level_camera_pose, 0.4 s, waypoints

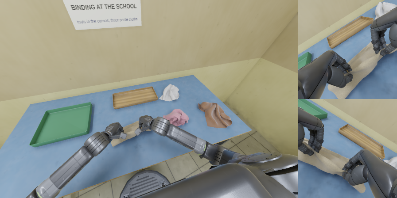R -46 601 311, -23 97 -3, -40 -7 91, 0, tips 15 37 123, 21 50 125, 4 49 124, -12 47 122, -28 90 109. L -166 601 276, 22 97 10, 14 7 -99, 0, tips 15 -34 124, 21 -50 125, 4 -47 125, -13 -47 121, -28 -90 109. Base. Camera 663, 0 73 69, 100 0 0
R488650328477597497460493591000t500500500i500500500m500500500r500500500l500500500 L458650319522597510514507401000t500500500i500500500m500500500r500500500l500500500 B500500500

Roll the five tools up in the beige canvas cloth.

R488648329t501509497i499494498m500499500 L458648320522597510514507401000t500497499i500502499m500501500
